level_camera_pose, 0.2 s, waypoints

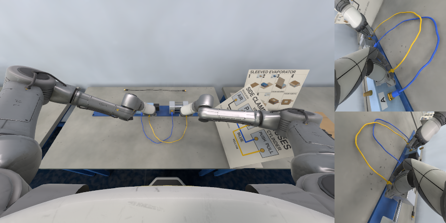R 139 664 455, 19 92 36, -98 19 4, 0, tips 18 40 122, 19 63 123, 7 48 68, -11 46 60. L -131 662 458, -19 92 34, -98 -19 -4, 0, tips 18 -41 122, 19 -64 124, 7 -48 68, -11 -46 60. Base. Head 0 53. Camera 712, 0 80 60, 100 0 0
R535666364519592536402519504000t500500500i500500500m500500500r500500500 L467666364481592534402481496000t500500500i500500500m500500500r500500500 B500500500 E500500

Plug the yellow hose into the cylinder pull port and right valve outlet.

R535666365519592536402519504000t502515493i502488495 L467665365481592533402481496000t503486493i502512495
